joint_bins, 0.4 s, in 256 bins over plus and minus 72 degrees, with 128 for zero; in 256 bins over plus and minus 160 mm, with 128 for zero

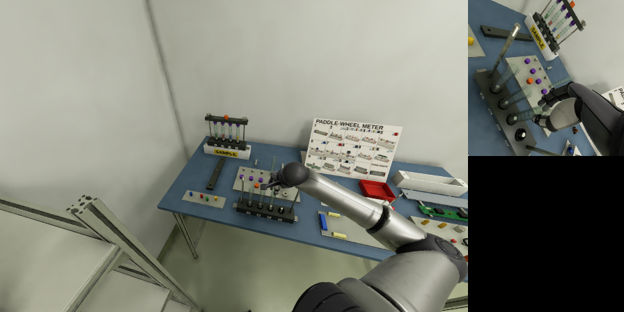R joints 150 101 33 126 -123 -78 53, 419 -342 1004, -7 2 -100, 92 -39 -7, 15, tips 13 24 105, 20 52 105, 5 52 106, -8 35 49. Torso joints 826. Base. Head -24 40. Camera 128 -37 1508, 70 -31 -64, -41 -91 0

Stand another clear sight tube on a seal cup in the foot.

125 135 130 134 120 127 128 0 128 128 128 128 128 128 128 128 128 128 128 128 128 128 128 128 128 128
